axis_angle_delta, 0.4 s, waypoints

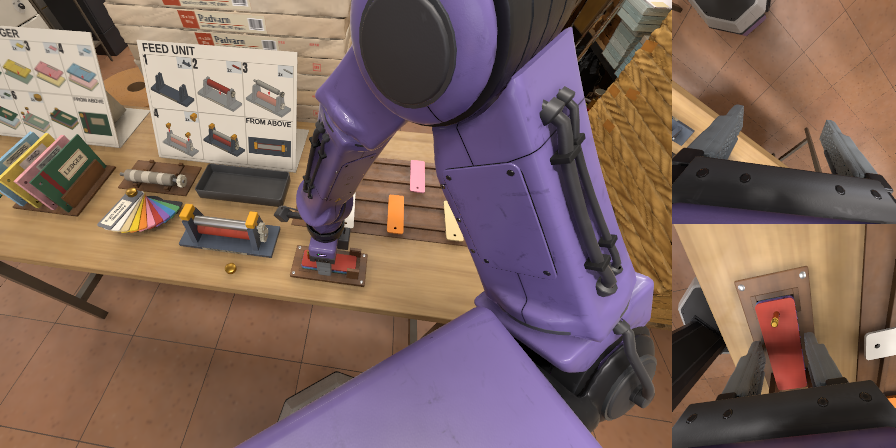R 388 -150 35, 0 0 -100, 81 -58 0, 49. L 371 416 253, 0 0 -100, 0 100 0, 94. Base. Head -27 56. Camera 113 -32 617, 50 -25 -83, -45 -89 0

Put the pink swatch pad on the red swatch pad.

right position: 0.7 -1.8 4.2; rotation: 0.33 0.59 0.73 0.7
left position: 0.0 0.0 0.0
base: 0.0 0.0 0.0
